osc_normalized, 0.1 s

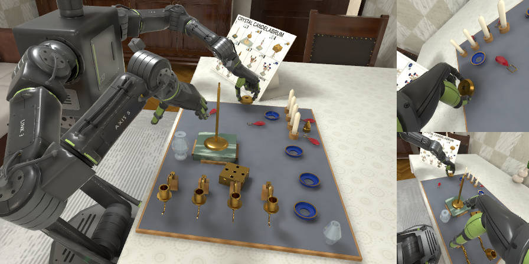R 332 -151 223, -27 32 -91, 77 64 0, 96, tips 15 -12 123, 21 106 124, 4 106 125, -13 107 122, -28 104 102. L 524 303 59, 1 0 -100, -99 -17 -1, 24, tips 15 -20 124, 15 -73 125, 7 -45 63, -10 -43 56, -22 -42 51. Base. Camera 475 -827 616, -11 83 -54, 99 13 1

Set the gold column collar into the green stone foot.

[0.000, 0.000, 0.000, 0.000, 0.000, 0.000, -1.00, 0.000, 0.000, 0.000, 0.000, 0.000, 0.000, 0.000, 0.000, 0.000, 0.000, 0.000, 0.000, 0.000, 0.000, 0.000, -0.005, -0.019, 0.075, 0.000, 0.000, 0.000, 0.80, 0.000, 0.000, 0.000, 0.000, 0.000, 0.000, 0.000, 0.000, 0.000, 0.000, 0.000, 0.000, 0.000, 0.000, 0.000, 0.000, 0.000, 0.000]
